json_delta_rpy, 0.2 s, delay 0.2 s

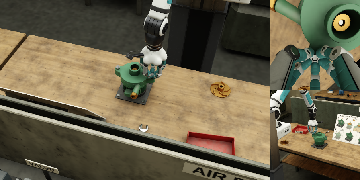R 528 -118 136, 0 0 -100, -91 42 0, 14, tips 0 -16 147, 15 -4 147, 8 12 146, -8 11 147, -14 -4 147. Base. Camera 1416 53 1090, -62 -17 -76, -27 96 1

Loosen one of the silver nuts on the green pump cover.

{"arm": {"position": {"x": 0.6, "y": -0.7, "z": 0.3}, "rotation": {"roll": 0.0, "pitch": 0.2, "yaw": -20.3}, "grip": 0.11, "thumb": {"thumb_x": 0.0, "thumb_y": -1.0, "thumb_z": 0.3}, "index": {"index_x": 1.1, "index_y": -0.8, "index_z": 0.3}, "middle": {"middle_x": 1.7, "middle_y": 1.2, "middle_z": 0.5}, "ring": {"ring_x": -0.9, "ring_y": 0.7, "ring_z": -0.4}, "little": {"little_x": -1.5, "little_y": 0.3, "little_z": 0.1}}}
